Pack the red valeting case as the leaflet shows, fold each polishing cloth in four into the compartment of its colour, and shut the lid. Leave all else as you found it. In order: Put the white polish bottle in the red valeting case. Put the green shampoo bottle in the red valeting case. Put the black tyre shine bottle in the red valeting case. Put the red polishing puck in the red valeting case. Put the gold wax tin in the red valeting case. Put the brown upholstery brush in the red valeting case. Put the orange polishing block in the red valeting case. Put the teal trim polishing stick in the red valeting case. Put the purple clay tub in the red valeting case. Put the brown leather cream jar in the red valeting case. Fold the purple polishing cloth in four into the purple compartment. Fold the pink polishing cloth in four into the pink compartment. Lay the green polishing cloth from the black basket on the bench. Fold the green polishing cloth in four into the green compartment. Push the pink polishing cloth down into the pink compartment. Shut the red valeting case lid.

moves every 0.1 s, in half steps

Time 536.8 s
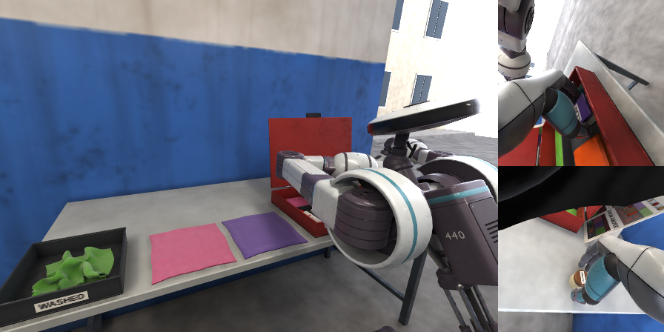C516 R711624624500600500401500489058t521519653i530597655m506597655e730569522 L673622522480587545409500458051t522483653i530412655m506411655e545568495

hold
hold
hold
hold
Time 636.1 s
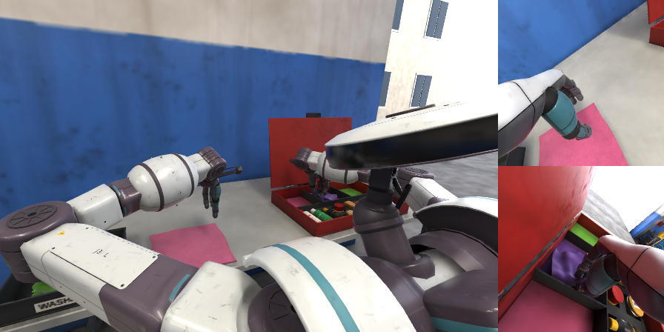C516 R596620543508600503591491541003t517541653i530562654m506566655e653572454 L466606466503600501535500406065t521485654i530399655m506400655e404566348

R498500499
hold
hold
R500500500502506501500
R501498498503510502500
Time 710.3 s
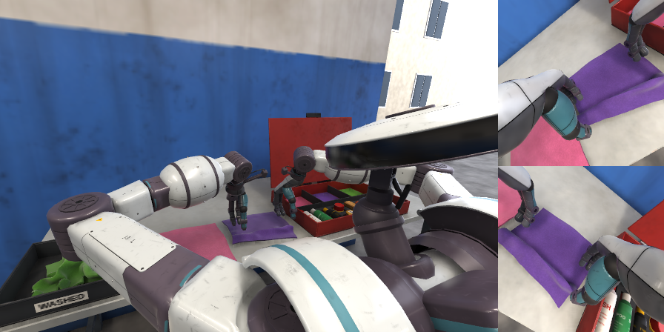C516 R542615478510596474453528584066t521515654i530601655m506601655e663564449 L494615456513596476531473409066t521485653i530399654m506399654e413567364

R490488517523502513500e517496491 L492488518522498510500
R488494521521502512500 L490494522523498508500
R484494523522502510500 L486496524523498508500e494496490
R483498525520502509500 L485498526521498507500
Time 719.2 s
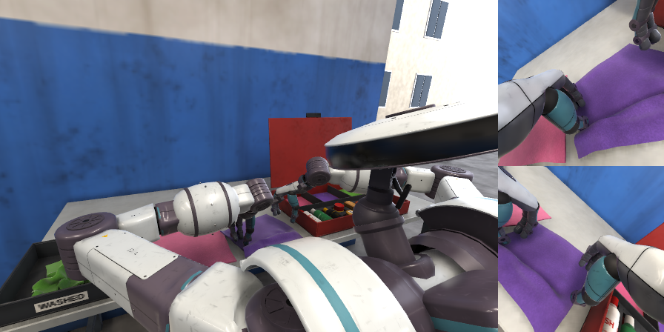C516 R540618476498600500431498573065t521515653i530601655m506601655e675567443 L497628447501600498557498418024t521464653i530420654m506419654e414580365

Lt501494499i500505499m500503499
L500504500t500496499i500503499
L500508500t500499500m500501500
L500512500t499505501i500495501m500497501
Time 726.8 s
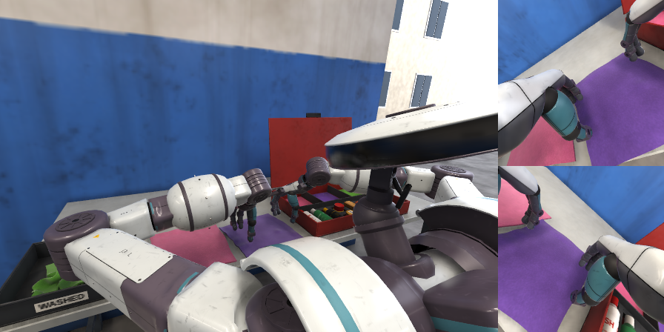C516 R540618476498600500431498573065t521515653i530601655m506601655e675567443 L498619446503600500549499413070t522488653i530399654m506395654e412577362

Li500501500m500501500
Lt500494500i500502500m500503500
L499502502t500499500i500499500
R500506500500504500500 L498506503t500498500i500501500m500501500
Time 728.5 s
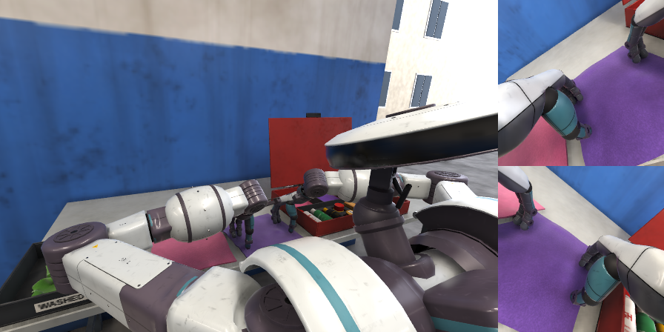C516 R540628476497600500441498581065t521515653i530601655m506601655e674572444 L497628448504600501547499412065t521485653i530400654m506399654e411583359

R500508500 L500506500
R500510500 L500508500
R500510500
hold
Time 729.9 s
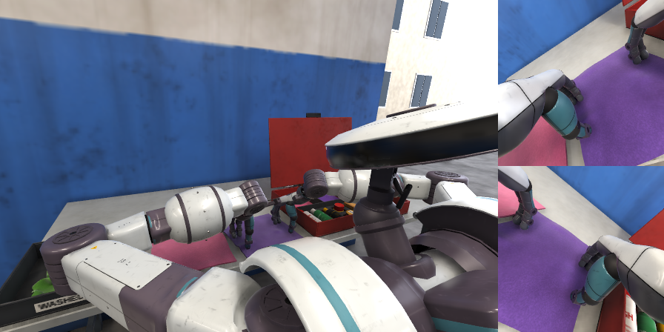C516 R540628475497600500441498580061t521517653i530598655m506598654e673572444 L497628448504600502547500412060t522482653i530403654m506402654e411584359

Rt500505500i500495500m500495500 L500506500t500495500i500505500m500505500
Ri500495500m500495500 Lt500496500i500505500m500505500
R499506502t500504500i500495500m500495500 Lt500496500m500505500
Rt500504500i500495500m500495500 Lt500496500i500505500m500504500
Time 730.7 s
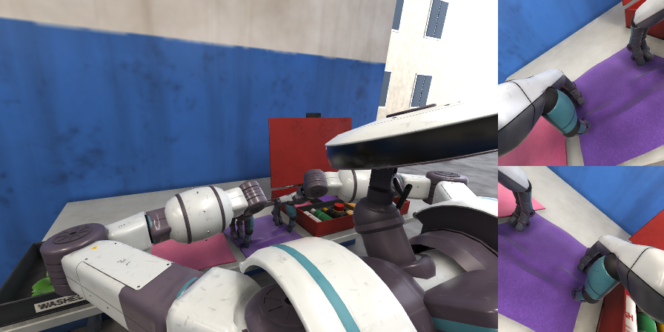C516 R540628476497600500441498580042t521524653i530587655m506586654e673572444 L497628448504600502547500412041t522474653i530413654m506412654e411584359

Rt501505500i500495500m500495500 L499506502t500496500i500504500m500504501
Rt500505500i500495500m500495500 Lt500496500i500504500m500504500
Rt500505500i500495500m500495500 Lt500496500i500504500m500505500
Rt500506500i500495500m500495500 Lt500495500i500504500
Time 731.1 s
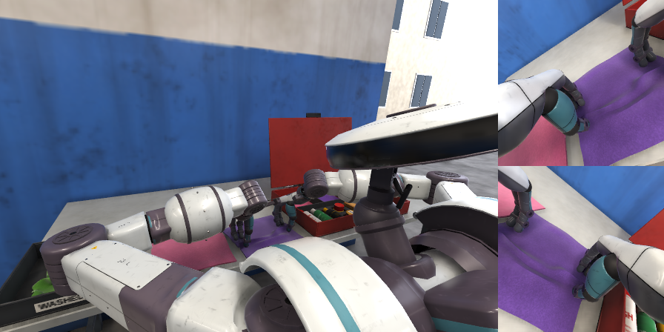C516 R540628476497600500441498580032t521528654i530581655m506580654e673572444 L497628448504600502547500412032t522470653i530418654m506418654e411584359

Rt500506500i500495500m500496500 Li500504500m500504501
Rt500506500i500494500m500495500 Lt499495500i500504500m500504501
Rt500506500i500494500m500495500 Lt499495500i500504500m500504501
Rt500506500i500494500m500495500 L500506500t500495500i500505500m500504500
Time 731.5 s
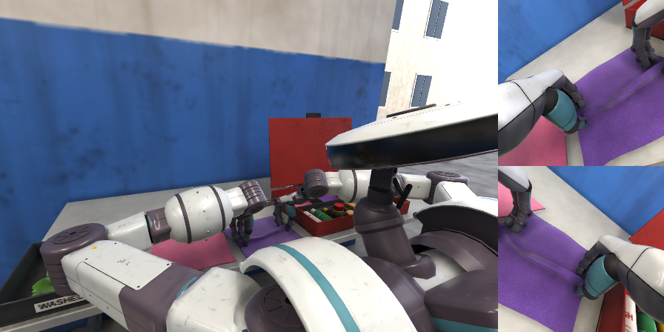C516 R540628476497600500441498580020t521534654i530575655m506575654e673572444 L497628448504600502547500412023t521466654i530423654m506423654e411584359

Rt500506500i500494500m500495500 Lt500494500i500505500m500505500
Rt500507500i500494500m500495500 Lt500494500i500505500m500505500
Rt500507499i500493499m500495500 Lt500494500i500505500
Rt500507499i500493499m500495500 Lt500494499i500505500m500504500
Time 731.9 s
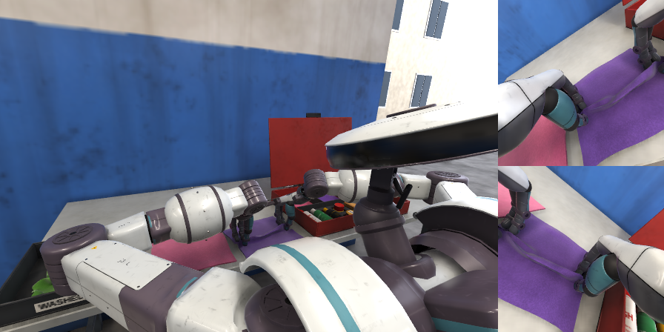C516 R540628476497600500441498580009t521540654i530569655m506570655e673572444 L497628448504600502547499412013t521461654i530428655m506427654e411584359

Rt500507500i500493500m500495500 Lt500493499i500505500m500504500
Rt500502500m500494500 Li500506500m500504501
Rt500502499i500494499m500494499 Lt500494500i500506500m500504501
Ri500498499m500493499 Lt500499499i500507499m500504500
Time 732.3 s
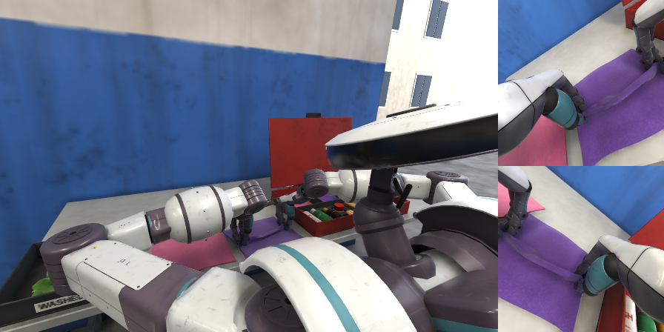C516 R540628476496600500441498580006t521539654i530566656m506565655e673572444 L497628448504600502547499412007t521459654i530432656m506431655e411584359

Rt501513497i499493497m500498498 L500506500t500499499i500503499m500506500
R500506500t502524494i499487495m501496497 L500506500
R500504500t503532489i499481492m501494495 L500504500m500506499
R502502501t503531489i499480492m501493496 L500502500t501493499i500504499m500501499
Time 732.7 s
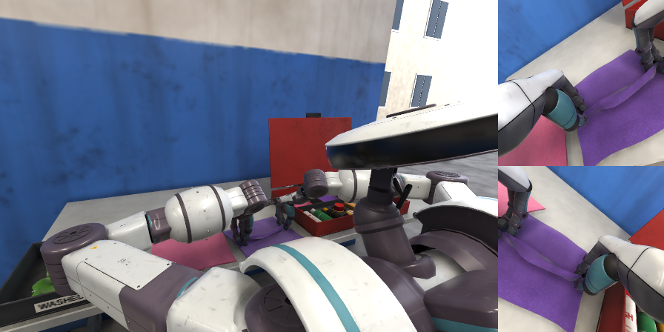C516 R540628475497600500441498580001t521542654i531565655m506563654e673572444 L497628448504600502547499412007t521462654i530434655m506436655e411584359

R502498501 L500500500t501487497i500508497m500502498
R500494500i494482492 L500494500t502482495i499511496m500503497
R500490500i491485493 L500490500t502481495i499512496m500505498
R500484500 L500484500i499511496m500505498
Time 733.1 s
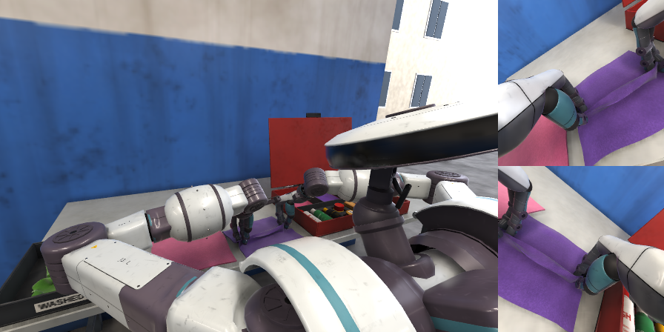C516 R540627475497600500441498581000t519544653i532563655m506563654e674572444 L497627448505600502547499412004t521460654i529435655m506435654e411583359

R502478501i496482492 L500478500
R502474501 L498474499500502500500i500512496m500505498
R502470501500502500500 L498472499
R500464500 L499466502499502502500t502481495m501506498
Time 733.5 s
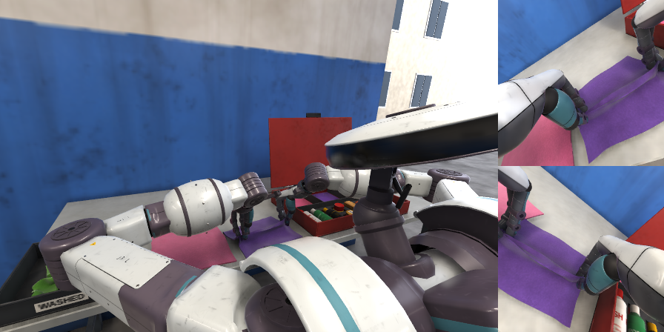C516 R540621475496600500441498581000t516544653i526564655m506564654e674570444 L497621448505600502547499412003t522460654i531436655m505436654e411581360

R500460500500504500500i503480492 L499460502499504502500e500474504
R503458499 L499458502t501480494i498512495e499470502
R504458498498504499500 L499458502500504500500m500506497e499474502
R503456495498504499500 L500458504500504500500t501480494i499513495e500478504
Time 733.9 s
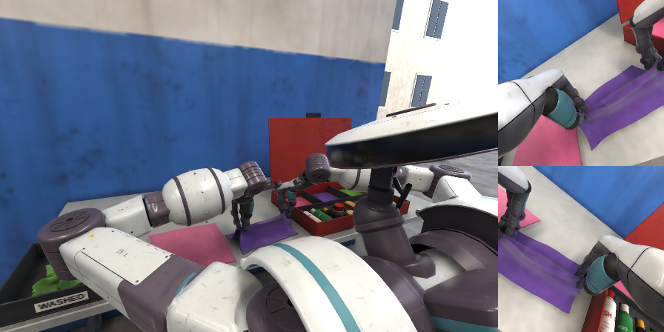C516 R541612475496600499444498583000t517544653i528564655m506564654e673567444 L497612448504600501544500410003t521459654i529435655m506437655e411576360

R504460493498506499500m500491496e500480500 L499458506500504500500e500478504
R506458494500508500500e498474499 L499458506499508502500
R507460492498510499500 L500458504499510502500
R506462490498510499500t507530490 L500462507500510500500
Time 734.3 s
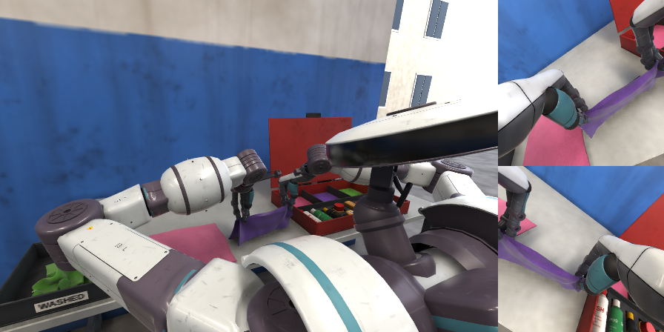C516 R542603473496600499449499586000t517544653i528563655m505564654e673562444 L497603450503600501539500408003t522460654i531436655m506437655e411570361

R508470491498508499500t507530489 L499470509500510500500
R506476494498506499500 L498476508502508501500
R503484495498506499500i500480491 L500482504502506501500
R502492497 L501490503
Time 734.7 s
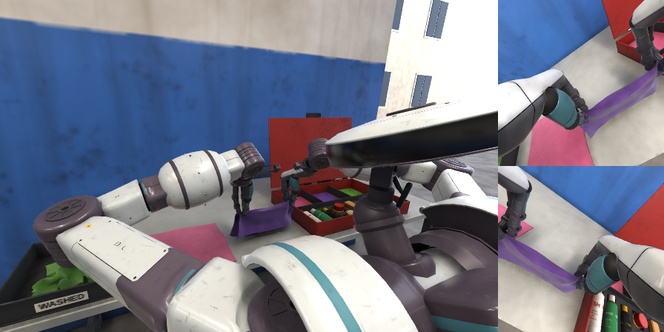C516 R543599472497600498453500588000t518544654i532563655m505564654e673560444 L497598451503600502534501406003t522460654i531436655m506438654e410568361

hold
R500500500i496482492
hold
Rt507529489
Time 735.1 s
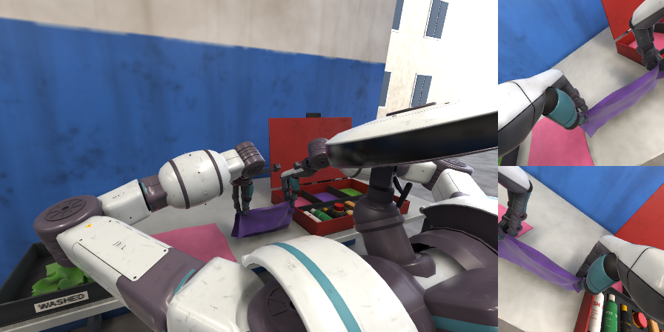C516 R543599472497600498453500588000t514544653i525563655m505564655e672560444 L497598451503600502534501406002t522460654i531436655m506438654e411568361

Ri503480492
hold
hold
Rm502490495
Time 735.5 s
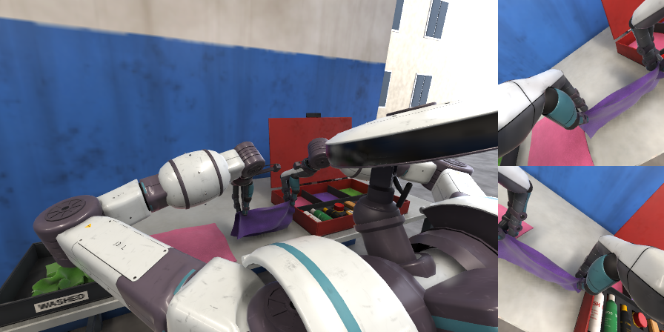C516 R543599472497600498453500588000t515544653i527562655m505564655e672560444 L497598451503600502534501406002t522460654i531436655m506438654e411568361

R500502500 L498504499498500499500
R499508502t509531489 L497510501
R497518505498500499500 L496518507497500501500
R496526511497500498500 L496524511496500500500
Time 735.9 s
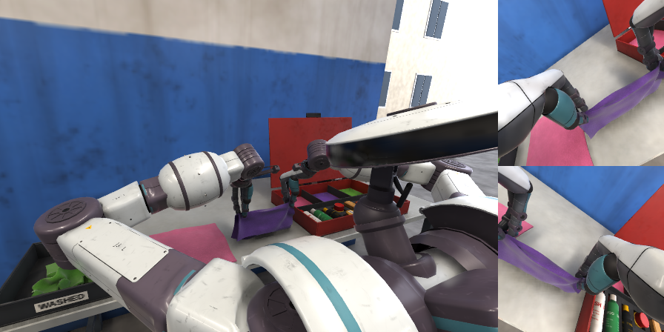C516 R543601472497600497453501588000t515544653i527562655m506564655e672561444 L496601452503600500534499406002t522460654i531436655m506438654e411569361

R493532517494500499500 L494530515495500497500
R491534520494500499500e492506507 L489534519495500497500
R491534525495500497500 L488534525495500497500e502514504
R489528528495500497500 L489532528495500497500
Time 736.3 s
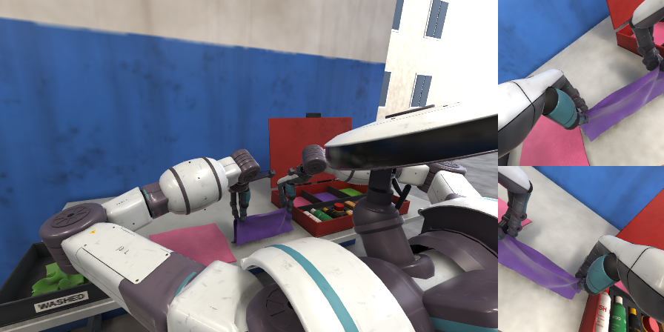C516 R541608477499600493453506588000t515543654i527562654m506564655e670563446 L494608456505600496534494406002t522460654i531436655m506438654e411573362

R487524531495500497500 L487526531495500497500
R487528531495500497500 L485528530495500497500
R486526533496500500500 L485524535497500498500
R486526533496500500500 L486526533495500497500
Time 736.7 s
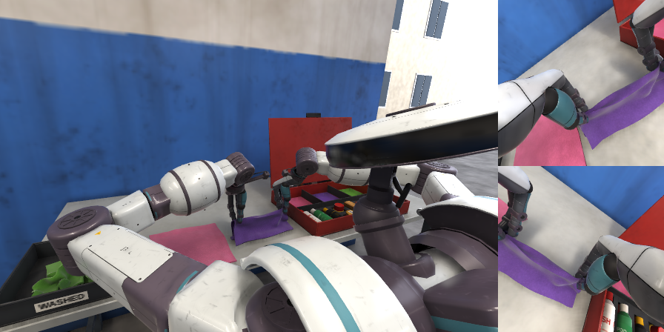C516 R538614483501599488453511588000t515543654i527562654m506564655e665564448 L491614463507599492534490407002t522460655i531436655m506438654e413576364

R486526533495500497500 L486526533494500499500
R486526533493500496500 L483526534494500499500
R486526533493500496500 L485526535495500497500e508504514
R485526535495500497500 L486526533493500496500
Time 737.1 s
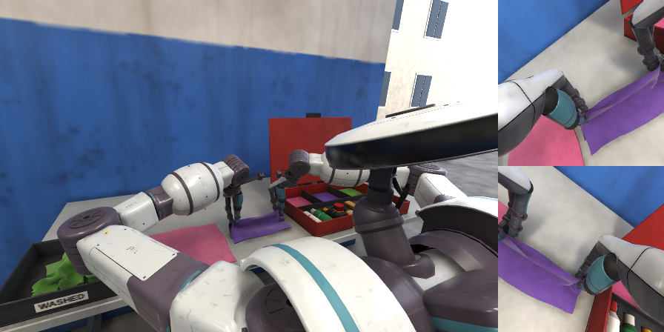C516 R535619490504599483454517587000t515543654i527562654m506564655e659567451 L488619470509599486534484407002t522460655i531436655m506438654e415578367

R485524535494500499500e472504512 L486524533493500496500
R484520537494500499500 L485520535493500496500
R486520536495500497500 L483520534495500497500
R486520533495500497500 L484518532495500497500
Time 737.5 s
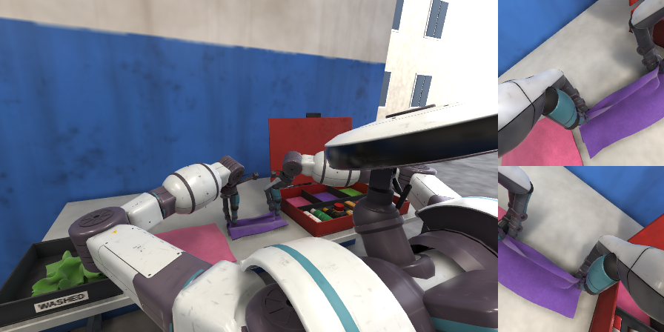C516 R531624498506597478454522586000t515543654i527562654m506564655e653568454 L485624477512597481533478408002t522460654i531436655m506438654e418579371

R487516531495500497500 L485516530495500497500
R487510527497500498500 L489510528497500498500
R492508523497500498500 L490508522498500499500
R494506515 L492506514498500499500
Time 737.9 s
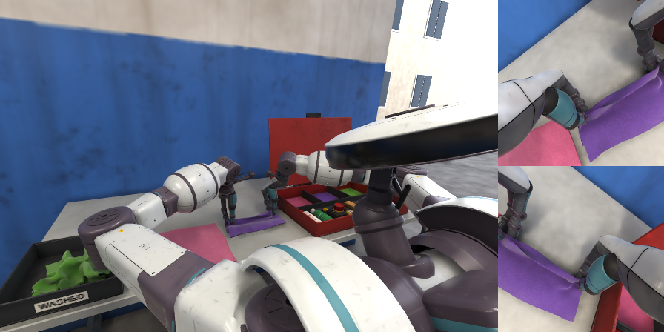C516 R529626503507596475454526585000t515543654i527562654m506564655e647570456 L483626482514597478533475409002t522460655i531436655m506438654e420581374

R497504510 L495504509
R499502506500500500500
L499502502
hold
hold
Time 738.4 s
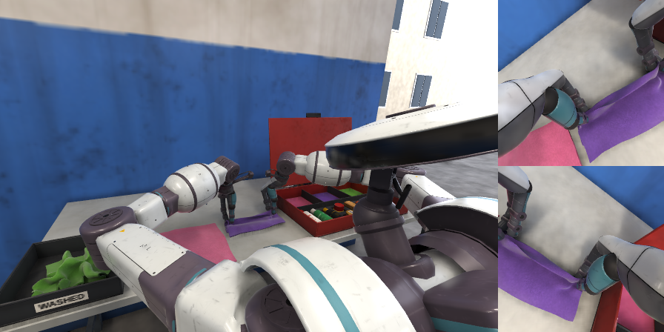C516 R529626504507596475455526585000t515543654i527562654m506564655e646570456 L482626483514597478533474409002t522460655i531436655m506438654e421581374

hold
R503492495502500501500 L501494494501500503500
R505482487503500502500 L505484487503500502500
R510470478505500503500e526482492 L510470478505500503500e487482486
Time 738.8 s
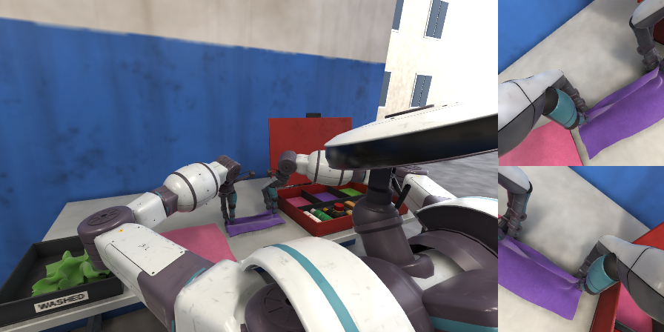C516 R529624502506597476454524586000t515543654i527562654m506564655e648569456 L483624481513597479533476409002t522460655i531436655m506438654e420580374

R513460469508500502500 L513460469507500504500
R517452462510500503500 L516454463509500505500
R519452458510500506500 L518454460511502504500
R519452458510498506500 L519450458511502504500
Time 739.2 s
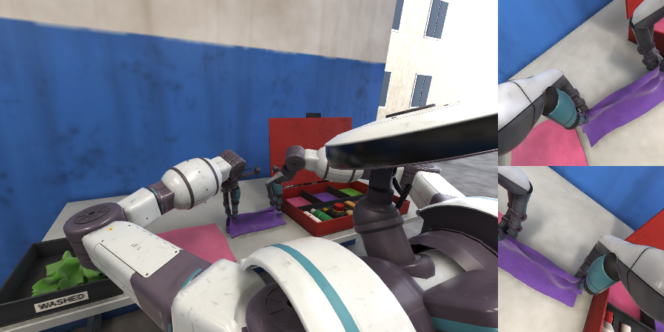C516 R533614494503599484454515587000t515543654i527562654m506564655e655566453 L486614474509599487533485407002t522460654i531436655m506438654e417576369

R519454458509498505500 L519450455509500505500
R519452458508500502500e532478484 L520450456507500504500e487472483
R519452458508500502500e532476484 L519454458507500504500e488472484
R519452455510500503500 L520454456509500505500e488474484
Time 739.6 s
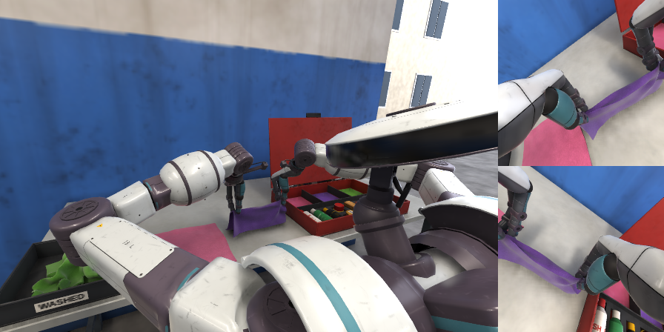C516 R536605487500600490453509588000t515543654i527562654m506564655e663561450 L490605466506600493534491406002t522459654i531436655m506438654e414571365

R521460452509500505500 L521460452509500505500e488480484
R523468448509500505500 L524468447509500505500e487484483
R525476445509500505500 L526476443509500505500e488488484
R526488443 L525488445e492494486
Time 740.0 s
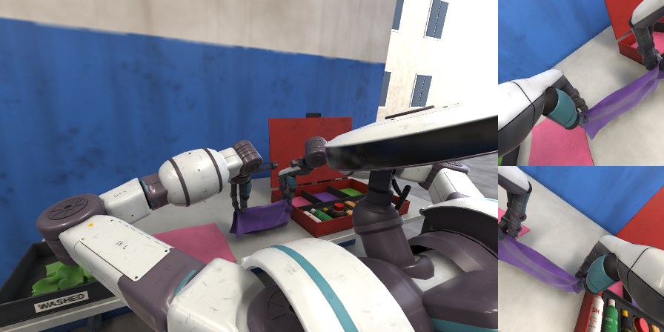C516 R542598474496600498453500588000t515543654i527562654m506564655e670560445 L495598454502600502534501406002t522459654i531436655m506438654e411568362

R524496447 L523494448e494496490
R520502456 L519500455e495498493
R515504465 L515504465e496500495
R512500475 L512500475e498496496
